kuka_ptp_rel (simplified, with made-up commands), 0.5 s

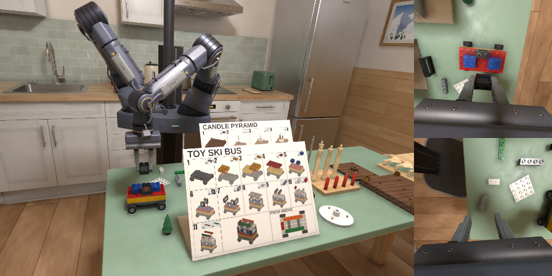R joints -10 49 18 128 -69 34 -22, 311 -58 891, 0 1 -100, 92 39 0, 46. L joints -12 67 18 73 -43 58 64, 539 -13 903, 0 1 -100, 25 -97 -1, 31. Torso joints 595. Base. Camera 1308 158 1298, -94 5 -34, 3 100 6

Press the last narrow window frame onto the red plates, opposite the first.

R: PTP_REL {A1 0.02, A2 -0.03, A3 0.04, A4 0.00, A5 0.06, A6 0.04, A7 -0.05}
L: PTP_REL {A1 1.52, A2 2.22, A3 -0.31, A4 1.85, A5 -2.27, A6 -3.78, A7 1.90}
L: GRIP(0.4)
